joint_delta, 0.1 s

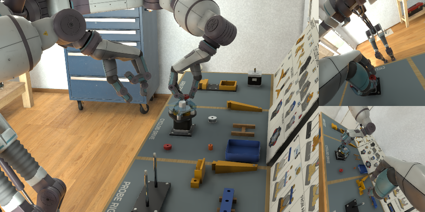R joints 88 86 -50 130 78 -52 3, 616 -333 258, 31 -7 -95, 73 65 20, 11, tips 22 36 153, 23 81 155, 9 54 92. L joints 122 28 -103 82 131 -92 -112, 683 58 112, 0 -3 -100, 95 30 -1, 16, tips 21 -38 153, 34 -74 155, 9 -74 154. Torso joints 441. Base. Camera 950 -1467 691, -21 90 -37, 98 22 -4

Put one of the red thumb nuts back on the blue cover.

R498501499500499503500501t500499500i500500500m499500500 L514445475485440394309485t500483495i499507498m499510496 T501 B500500500
